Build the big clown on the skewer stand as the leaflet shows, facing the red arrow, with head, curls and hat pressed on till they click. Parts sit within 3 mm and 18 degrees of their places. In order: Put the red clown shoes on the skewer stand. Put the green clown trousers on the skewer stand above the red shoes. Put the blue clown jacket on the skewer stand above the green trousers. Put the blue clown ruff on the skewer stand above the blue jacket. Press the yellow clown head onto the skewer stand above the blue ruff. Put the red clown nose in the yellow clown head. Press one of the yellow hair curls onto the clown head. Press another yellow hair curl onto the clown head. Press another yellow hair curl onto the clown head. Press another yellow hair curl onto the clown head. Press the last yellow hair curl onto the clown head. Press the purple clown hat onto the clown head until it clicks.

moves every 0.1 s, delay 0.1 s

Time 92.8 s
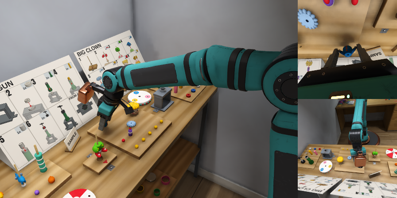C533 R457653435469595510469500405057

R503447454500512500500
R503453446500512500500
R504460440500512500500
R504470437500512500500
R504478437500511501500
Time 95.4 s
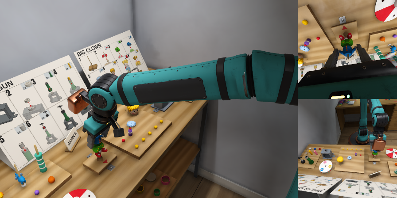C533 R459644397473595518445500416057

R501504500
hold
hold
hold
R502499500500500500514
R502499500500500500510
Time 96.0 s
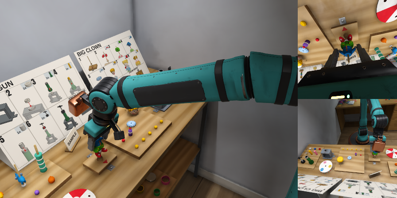C533 R459645397473595518445500416057

hold
hold
R502495499
R503490498
R508478497
R514465497
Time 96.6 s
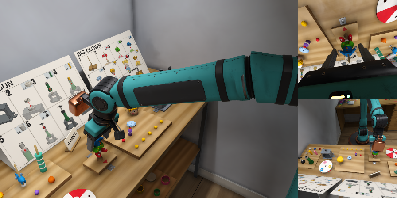C533 R459644397473595518445500416067

R522456505500501500500
R531454518500502500500
R537462534500503500486
R540474548500504500500
R540489556500504499500
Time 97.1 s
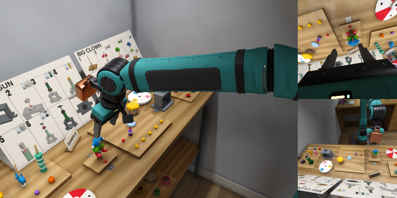C533 R467630401473595519444500417059

R538503561500504499500
R534515562500504499500
R530526562500505499500
R525535560500505499500
R519543556500505499500
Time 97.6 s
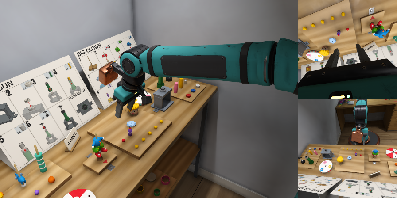C533 R481631423475595519440500420053

R512550550500504499500
R506555542500504499500
R501551531
R498541521
R497527511
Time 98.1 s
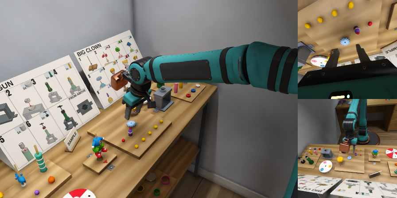C533 R486650442477595520435500424053

R499515505
hold
hold
hold
hold
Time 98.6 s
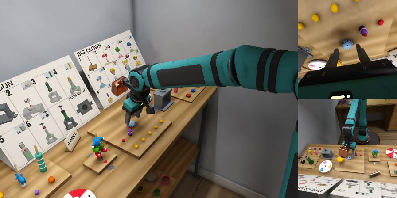C533 R485657445477595520435500424053

R499503500
R498507501
R497512502
R497514503
R497513503
R498510502
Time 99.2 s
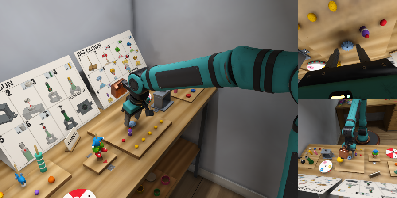C533 R484660446477595520435500424053

R499506501
hold
hold
hold
hold
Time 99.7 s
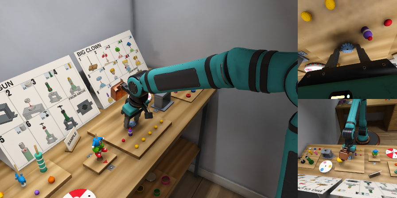C533 R483663447477595520435500424053

R500499500500500500483
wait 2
R501499499
R501496499
R501489499500500501495
R498478494
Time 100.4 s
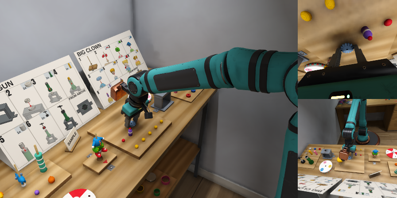C533 R483663447477595520435500424041

R493466485500498500500
R487458474500496500500
R481454463500493500500
R478454454500491500500
R475456449500490500500
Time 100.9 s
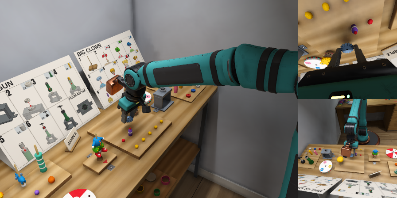C533 R480651440476595520437500422041

R474460446500489500500
R472462444499489501500
R472465442499489501500
R471468441499489501500
R471472441499489501500
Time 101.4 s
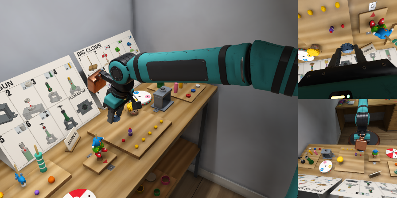C533 R469636420474595516449501414041

R472479443499491500500
R477488452499493500500
R483498465
R490504479
R496505489
